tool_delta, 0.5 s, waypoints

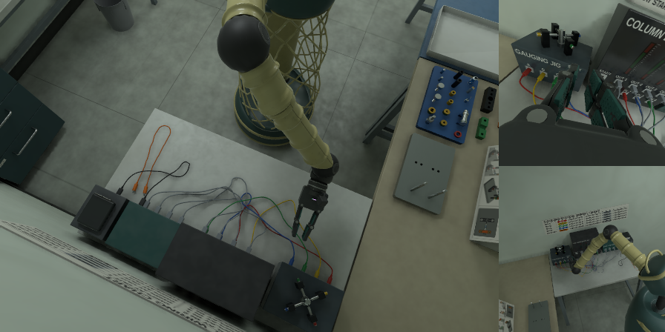R 186 1008 120, -33 36 -87, -94 0 35, 23. Base. Camera 1175, 2 95 32, 100 -2 0

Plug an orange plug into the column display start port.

R512685484506499498500 B500500500
